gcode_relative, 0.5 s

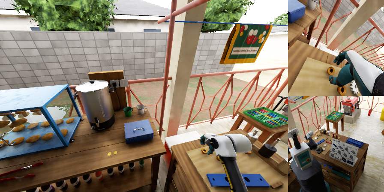R 523 -326 868, 0 1 -100, 99 10 0, 47, tips 15 15 124, 24 77 125, 7 77 125, -10 40 66, -22 39 60. Base. Head 7 26. Camera 111 7 1446, 87 11 -49, 12 -99 -1

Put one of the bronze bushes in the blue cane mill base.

G91 G1 X0.8 Y-1.2 Z-9.0 A-0.4 B0.0 C0.0 S43.6
M100 (thumb) -0.1 3.0 -0.4
M100 (index) 0.0 -1.7 -0.5
M100 (middle) 0.5 -1.4 -0.5
M100 (ring) 0.3 -0.1 0.8
M100 (little) 0.1 -0.1 0.3
